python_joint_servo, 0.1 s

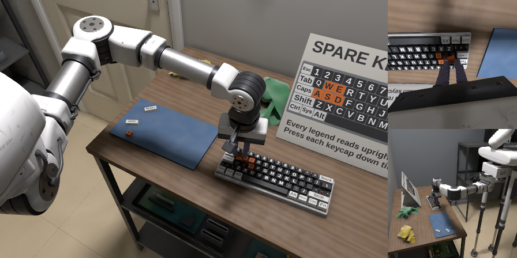R joints -23 94 96 115 92 85 74, 626 -245 889, 6 2 -100, -25 97 1, 15. Torso joints 651. Base. Camera 131 -406 1571, 56 34 -75, 46 -88 -5
arm.servo_j([-0.402, 1.645, 1.669, 2.000, 1.606, 1.476, 1.294])
arm.gripper.move(0.015)
torso.move(0.651)
base.move(0.000, 0.000, 0.000)

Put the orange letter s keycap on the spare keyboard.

arm.servo_j([-0.369, 1.629, 1.691, 1.974, 1.633, 1.448, 1.463])
arm.gripper.move(0.013)
